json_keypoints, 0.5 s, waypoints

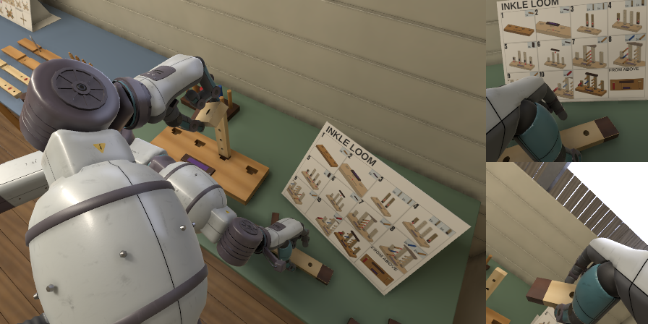R 730 -113 1277, 42 0 -91, 88 26 41, 22, tips 22 29 153, 23 87 154, 9 56 79. L 812 -353 836, 12 -42 -90, -96 -26 -1, 38, tips 21 -17 153, 22 -98 155, 8 -54 93. Base. Camera 545 -456 1637, 36 46 -81, 76 -65 -3
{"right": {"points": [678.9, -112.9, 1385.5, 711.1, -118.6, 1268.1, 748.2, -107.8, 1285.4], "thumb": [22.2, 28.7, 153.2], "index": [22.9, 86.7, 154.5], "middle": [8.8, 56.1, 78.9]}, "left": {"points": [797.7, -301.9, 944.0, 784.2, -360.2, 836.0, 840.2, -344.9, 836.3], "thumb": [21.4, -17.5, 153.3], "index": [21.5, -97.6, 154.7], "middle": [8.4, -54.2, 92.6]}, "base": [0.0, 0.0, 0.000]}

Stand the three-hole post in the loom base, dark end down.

{"right": {"points": [678.5, -112.7, 1386.3, 717.6, -116.4, 1272.1, 741.2, -109.5, 1283.2], "thumb": [24.4, 54.0, 147.0], "index": [26.5, 61.4, 147.5], "middle": [8.8, 56.2, 78.9]}, "left": {"points": [802.9, -307.3, 940.6, 790.0, -364.9, 832.1, 845.7, -348.4, 832.3], "thumb": [21.4, -17.2, 153.3], "index": [21.5, -97.8, 154.7], "middle": [8.2, -53.7, 93.4]}}
